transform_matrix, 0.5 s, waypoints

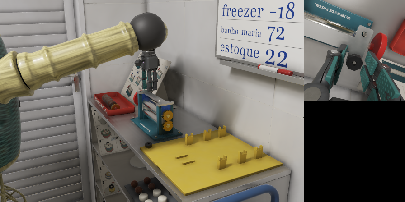R 797 55 175, 0 0 -100, 3 100 0, 37. Base. Camera 88 -1170 546, 48 82 -30, 86 -51 -2
matrix: -0.999 0.031 0.004 0.797 0.031 0.999 -0.003 0.055 -0.004 -0.003 -1.000 0.175; gripper: 0.037
base: 0.000 0.000 0.000

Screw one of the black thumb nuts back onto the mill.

matrix: -0.961 -0.277 0.002 0.797 -0.277 0.961 -0.001 0.055 -0.002 -0.001 -1.000 0.175; gripper: 0.014
